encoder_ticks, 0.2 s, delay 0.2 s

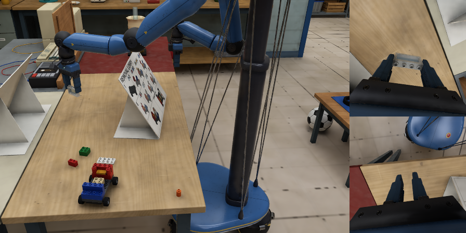R joints 8 -21 132 1 -111 -31, 294 -243 115, 0 2 -100, -39 92 1, 23. L joints 1 44 49 2 -93 -115, 675 216 127, -1 -3 -100, 91 -41 0, 63. Torso joints 764. Base. Camera -81 1423 737, 19 -85 -49, -97 -23 1
2141,1813,3552,2059,780,1697,23,2056,2550,2600,2068,985,742,63,764,0,0,2048

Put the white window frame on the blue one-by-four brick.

2134,1811,3555,2058,780,1703,23,2058,2546,2606,2070,982,740,53,764,-1,3,2053
